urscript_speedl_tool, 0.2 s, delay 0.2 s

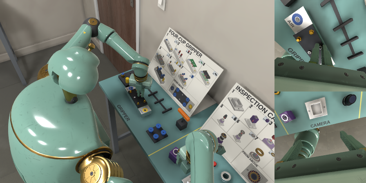R 185 832 372, -1 100 0, 50 0 -87, 110. L 18 969 880, 1 100 0, 97 -1 -26, 9. Base. Camera 1828, 0 73 68, 100 0 0

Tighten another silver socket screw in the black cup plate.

speedl(in_tool([0.000, 0.000, 0.000, 0.00, 0.00, 0.00]), a=5) # right
rq_move(0) # right
speedl(in_tool([0.000, 0.000, 0.000, 0.00, -0.02, 2.21]), a=5) # left
rq_move(254) # left
set_base([0.000, 0.000, 0.00])
